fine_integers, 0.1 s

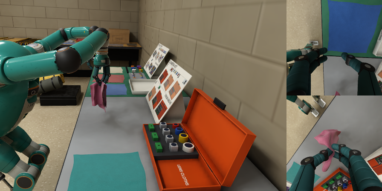R 504 -64 188, -1 0 -100, 70 72 0, 0, tips 0 -11 144, 12 1 146, -12 1 145. L 443 339 175, 0 0 -100, 100 2 0, 36, tips 0 27 145, 12 -26 146, -12 -26 146. Base. Camera 560 -1168 518, 14 93 -34, 99 -13 5
50426,-6438,18781,-11811,-29040,40,0,0,-1142,14442,1152,121,14596,-1152,82,14523,44309,33871,17507,21994,22353,-21,3568,0,2709,14538,1152,-2566,14647,-1152,-2572,14616,0,0,0

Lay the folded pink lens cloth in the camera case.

50090,-7875,18781,-13438,-28322,34,2,0,757,13480,1152,-1372,13798,-1151,-1213,13817,44311,33874,17496,21999,22356,-20,3573,0,2719,14535,1151,-2565,14638,-1152,-2583,14610,13,-5,0
